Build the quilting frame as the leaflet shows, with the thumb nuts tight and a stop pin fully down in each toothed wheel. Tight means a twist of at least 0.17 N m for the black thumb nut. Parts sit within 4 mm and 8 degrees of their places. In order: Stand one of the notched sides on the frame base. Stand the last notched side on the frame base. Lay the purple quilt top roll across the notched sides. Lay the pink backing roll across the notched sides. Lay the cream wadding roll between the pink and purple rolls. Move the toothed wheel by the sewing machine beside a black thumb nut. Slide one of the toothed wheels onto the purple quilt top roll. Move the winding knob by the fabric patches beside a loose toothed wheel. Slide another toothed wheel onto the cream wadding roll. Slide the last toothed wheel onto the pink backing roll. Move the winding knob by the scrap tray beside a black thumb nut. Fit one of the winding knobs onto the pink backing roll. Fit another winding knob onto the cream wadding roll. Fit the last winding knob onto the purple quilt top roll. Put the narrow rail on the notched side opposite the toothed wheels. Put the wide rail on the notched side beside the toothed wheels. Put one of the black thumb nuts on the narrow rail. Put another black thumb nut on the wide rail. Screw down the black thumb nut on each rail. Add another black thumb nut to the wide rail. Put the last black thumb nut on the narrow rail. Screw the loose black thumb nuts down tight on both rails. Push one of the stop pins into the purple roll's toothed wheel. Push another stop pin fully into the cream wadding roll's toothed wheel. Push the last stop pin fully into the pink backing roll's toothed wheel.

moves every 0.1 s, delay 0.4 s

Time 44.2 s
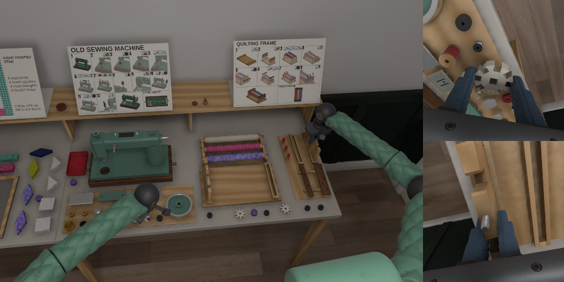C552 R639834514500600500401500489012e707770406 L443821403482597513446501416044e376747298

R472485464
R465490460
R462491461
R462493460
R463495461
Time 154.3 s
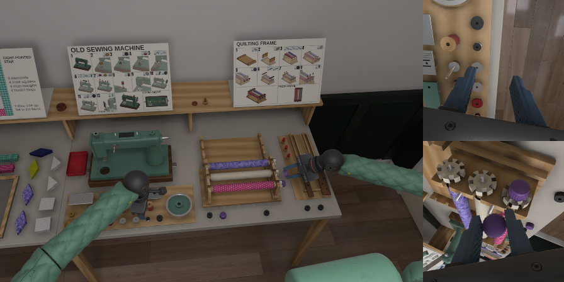C552 R592810453433572520531551420029e738754380 L445811403499600501493501400044e376747297

R495520507500501512500e491533501
R490512501500500507500e490526504
R492504499e492514505
hold
hold
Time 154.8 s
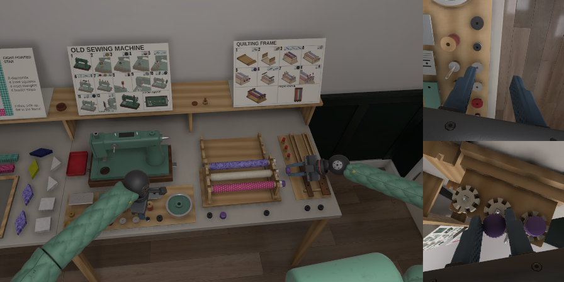C552 R597821463414549518514556418029e740770373 L445811403499600501493501400044e376747297

hold
hold
R495499498
R491500498
R492499498500501499500
hold
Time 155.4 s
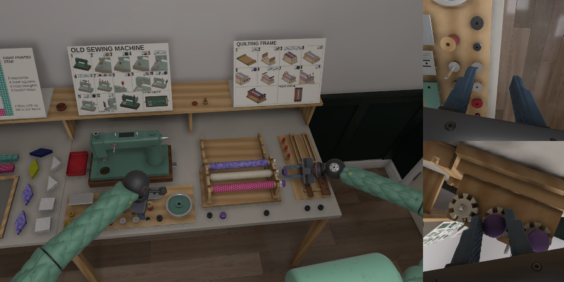C552 R594826464411541518509556418029e738776374 L445811403499600501493501400044e376747297

R501498499500500500500
hold
hold
hold
R498499499
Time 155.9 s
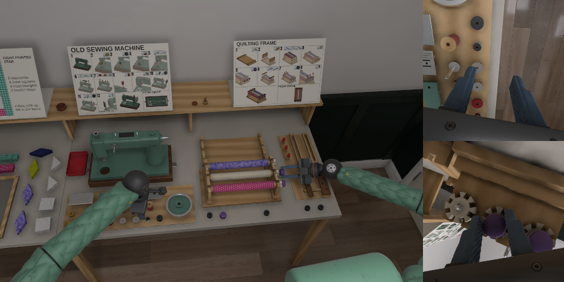C552 R591826464411542519509556418029e737775376 L445811403499600501493501400044e376747297

R496499498
R497499499
R499499500
R499500500
R500500498
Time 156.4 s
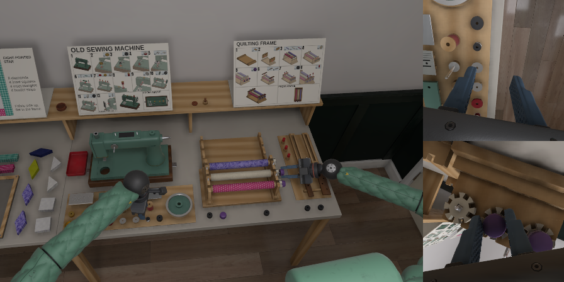C552 R591826464411541518509556418029e736776376 L445811403499600501493501400044e376747297

hold
R500499497
R500497499
R500497500
hold
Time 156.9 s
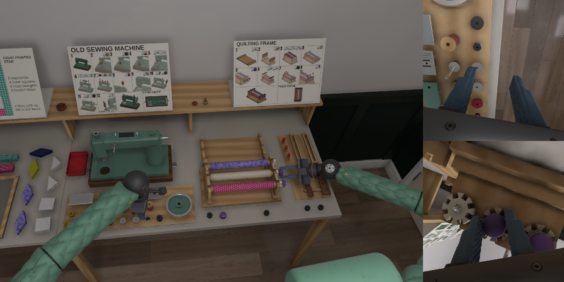C552 R590826464411541519509556418029e736776376 L445811403499600501493501400044e376747297

R500498500
hold
hold
R501499499
hold
R500499499
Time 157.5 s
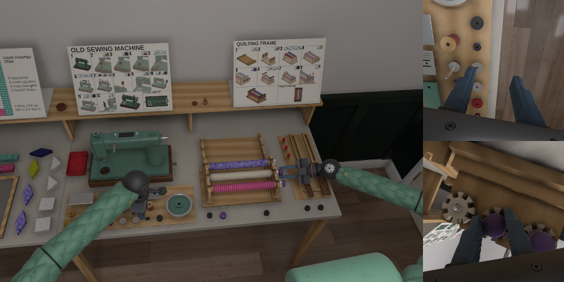C552 R590826464411542518509556418029e736776377 L445811403499600501493501400044e376747297

R498499499
R495499499
R494498499
R494498498
hold
R497499499
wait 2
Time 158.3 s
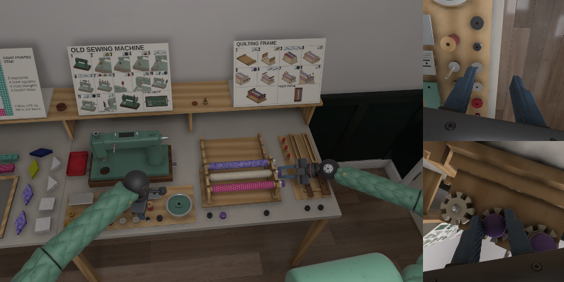C552 R588826464411541518509556418029e735776378 L445811403499600501493501400044e376747297

R500498499
R502498500
R504498500
R506498500
hold
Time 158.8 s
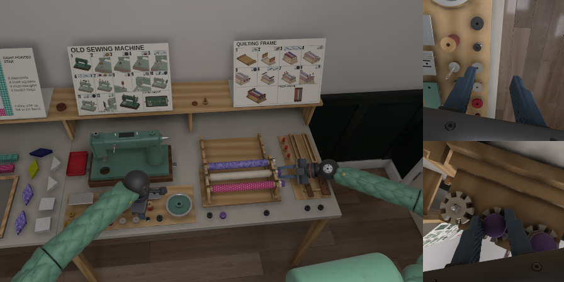C552 R588826464411541519509556418029e735776378 L446811403499600501493501400044e376747297

hold
hold
R500499499
R499499499500500500514
R499499499500500500509
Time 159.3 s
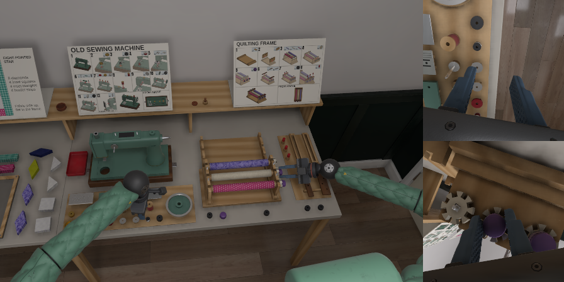C552 R589826464411541519509556418029e735776377 L445811403499600501493501400044e376747297

hold
hold
hold
hold
R509498499
R518496497501500499500
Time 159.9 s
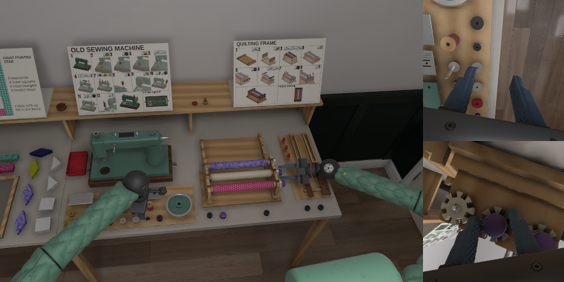C552 R589826464411541519509556418038e735776377 L445811403499600501493501400044e376747297

R522488486502499493500
R519480474502499488500
R512473466503498484500e513467492
R504474462504498482504e508474495
R495477463504498481500
R488479464504498481503
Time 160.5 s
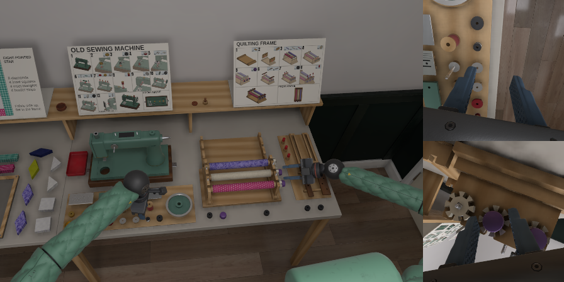C552 R594825462413545519512557418038e739772374 L445811403499600501493501400044e376747297

R479484466503498481500
R473488468503498481500
R468492471504497481500
R464495472504497481504e457490551
R460499473504498481500e447488557
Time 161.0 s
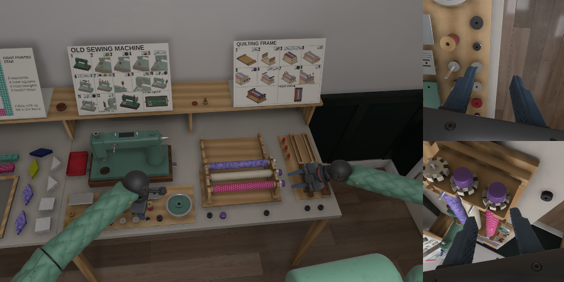C552 R595813445428567520530556423042e743755372 L445810402499600501493501400044e376747297

R459503474504498481500e439489558
R458506478503498482500e429490557
R456509481503498482503e422495555 Le501501506
R455514483504498482500e417517548
R455515484504498482500e415537539
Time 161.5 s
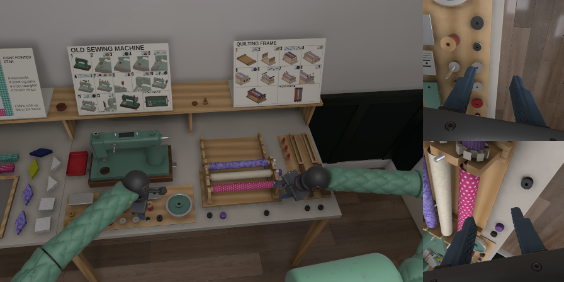C552 R576809428457587524553546429045e725749395 L445811403499600501493501400044e376747297

R455521484504498482500e414532534
R456520489504498482500
R458522494504498482500
R459524498504498482505
R464526501504498482500
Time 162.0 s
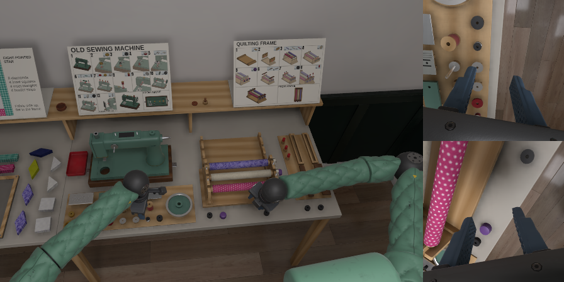C552 R552816418487595529569530433048e684754421 L445811403499600501493501400044e376747297

R471525503504498484500
R478521503503499487500e445504500
R487512502502499492497
R495505501501499496500
hold
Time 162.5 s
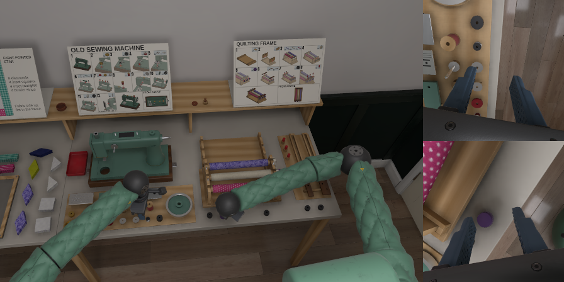C552 R530829415518592536578509438052e640758431 L445811403499600501493501400044e376747297

hold
R500498499
hold
hold
hold
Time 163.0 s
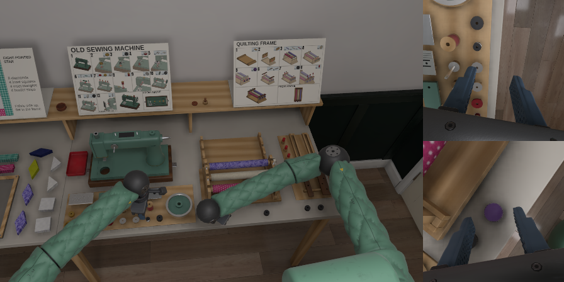C552 R523837417531587539579500439050e624758431 L445811403499600501493501400044e376746297

hold
hold
R503505502501500500496
R505512505501500500492
R506516506
R505516505
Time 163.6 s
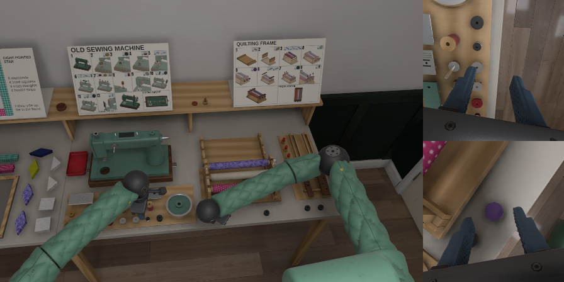C552 R522836417530587539579500439050e624758431 L445811403499600501493501400044e376746297

R505513504
R505509504
R504505502
R502502500
hold
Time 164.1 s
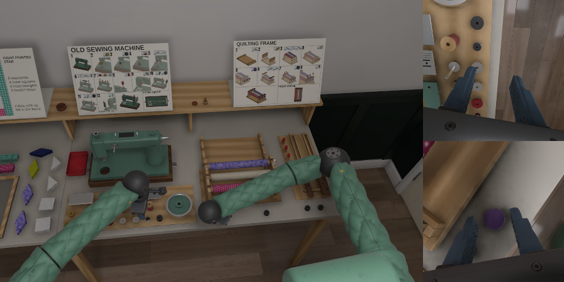C552 R524842419530587540579500439042e625761430 L445811403499600501493501400044e376746297

hold
R501498500500501500460
R501498500500501500460
R501498499500500500464
hold
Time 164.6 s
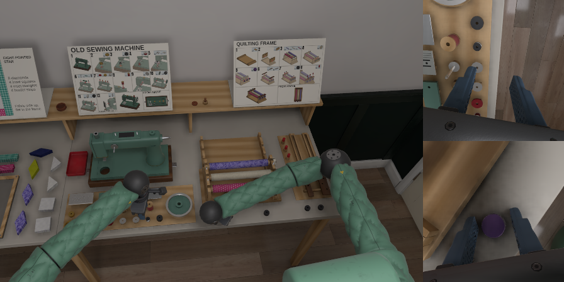C552 R525847420530587540579500439042e627763430 L445811403499600501493501400044e376746297

hold
hold
R503490498500500502500
R507480497500500504500
R519472498498501509500e534490501
R530469498497502514500e556491499
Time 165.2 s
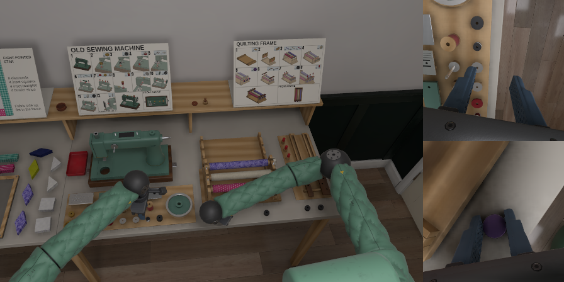C552 R525846421531587540579500439028e627763430 L445811403499600501493501400044e376746297

R537465503496502518500e572492494
R537465507496502519500e576492489
R535466513496502519500
R533468518496502518500
R532469521496502518500
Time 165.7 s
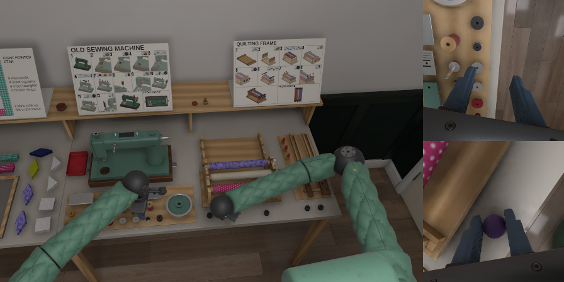C552 R533836420520591537578509437028e642759430 L445811403499600501493501400044e376747298

R531470524496502518500
R532472528496502519500e564503468
R532475531496502519500e560504466
R530478532496502519500e550506467
R529482534496502519500e543508468
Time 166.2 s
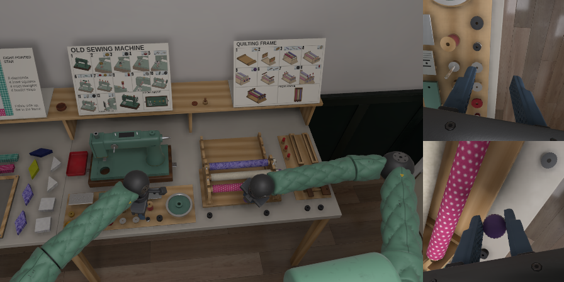C552 R551818428489595530569529433028e683756421 L445811403499600501493501400044e376747297

R529486535497502519500e540510468
R529491534497502519500
R529496535496502519500
R529502536496502519500
R528509534497502519500
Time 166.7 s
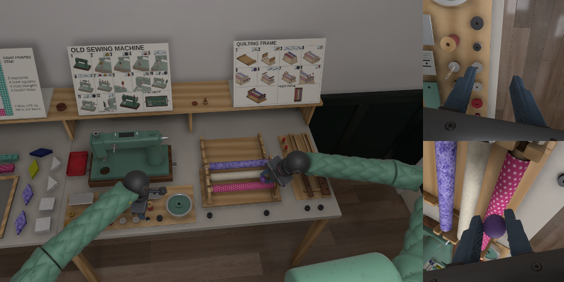C552 R567805445458587524553545428028e714757403 L445811403499600501493501400044e376747297

R528516532497502519500
R527524529497502519500
R526531526497502519500
R522535520497502517500
R517535515497502514500
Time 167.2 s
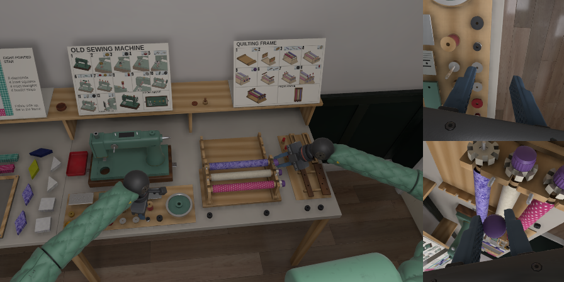C552 R581804463433572520535554423028e729766388 L445811403499600501493501400044e376747297

R506526508498501510500
R497516503499501506500
R495505500
hold
hold
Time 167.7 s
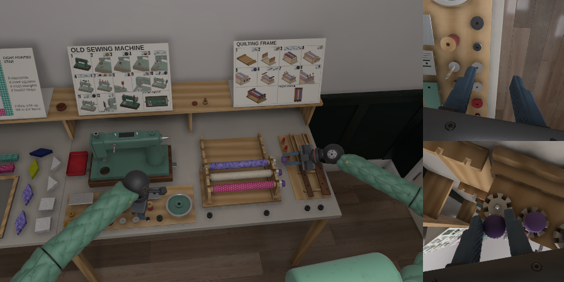C552 R595821478413546519513556418028e732784378 L445811403499600501493501400044e376747297

hold
R497500500500500501500
R494500500
R493500499
R495499499
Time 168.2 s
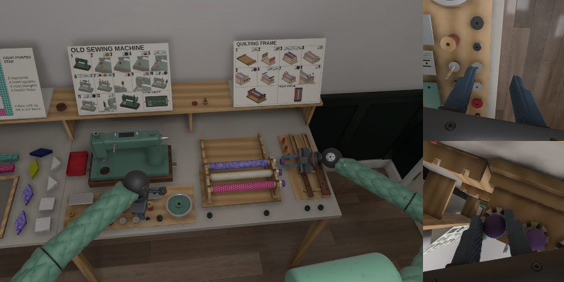C552 R594826479411542519509556418028e730789377 L445811403499600501493501400044e376747297

hold
R500499499
hold
hold
R498499499500499500500
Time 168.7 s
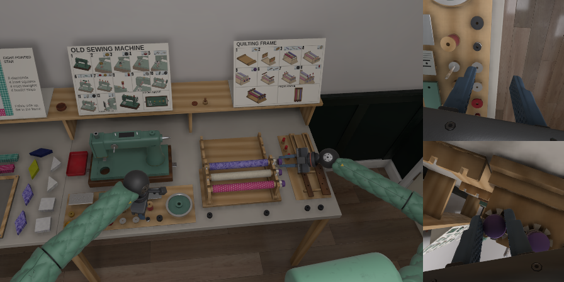C552 R591826479411541519508556418028e729790378 L445811403499600501493501400044e376747297

R495498499
R495498499
R497499500
R499500499
R500500498
R500499497
